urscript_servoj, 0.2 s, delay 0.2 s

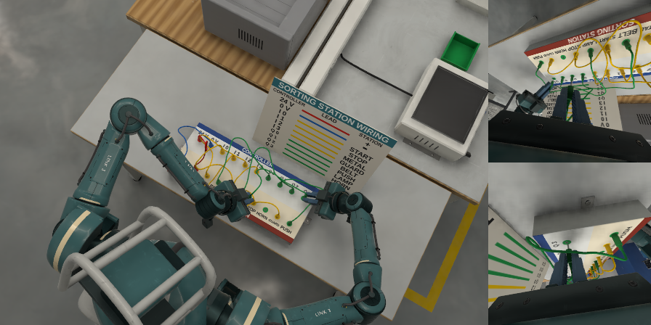R joints 70 49 -96 72 129 -59 -92, 497 -219 90, -6 65 -76, -100 -9 0, 10. L joints 100 12 -111 123 53 -66 91, 373 -57 218, 46 -29 -84, 53 85 0, 11. Torso joints 478. Base. Camera 127 -173 1511, 25 13 -96, 49 -87 1
servoj([1.2193, 0.8563, -1.6829, 1.2563, 2.2508, -1.0248, -1.6060]) # right
rq_move(232) # right
servoj([1.7486, 0.2036, -1.9292, 2.1457, 0.9258, -1.1488, 1.5953]) # left
rq_move(230) # left
set_torso([0.478])
set_base([0.000, 0.000, 0.0000])

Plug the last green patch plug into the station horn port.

servoj([1.2140, 0.8486, -1.6812, 1.2467, 2.2510, -1.0234, -1.6099]) # right
rq_move(255) # right
rq_move(255) # left
